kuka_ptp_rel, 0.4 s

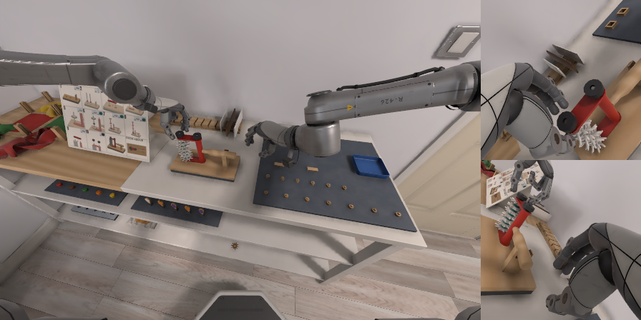R joints 95 64 -94 125 -151 32 -100, 577 -51 134, 31 28 -91, 66 62 42, 40, tips 14 23 134, 26 79 135, 7 79 136, -11 43 71. L joints 100 75 -103 101 -82 36 -165, 632 220 161, 0 0 -100, -86 50 0, 40, tips 14 -22 134, 25 -78 135, 6 -78 135, -11 -44 71. Torso joints 629. Base. Head 0 46. Camera 137 1 529, 70 0 -72, 0 -100 0

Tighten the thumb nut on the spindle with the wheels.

R: PTP_REL {A1 0.02, A2 -0.04, A3 -0.03, A4 -0.06, A5 0.03, A6 -0.03, A7 -0.01}
R: GRIP(40.0)
L: PTP_REL {A1 8.43, A2 -5.14, A3 -3.95, A4 5.06, A5 -20.86, A6 14.33, A7 49.54}
L: GRIP(40.0)
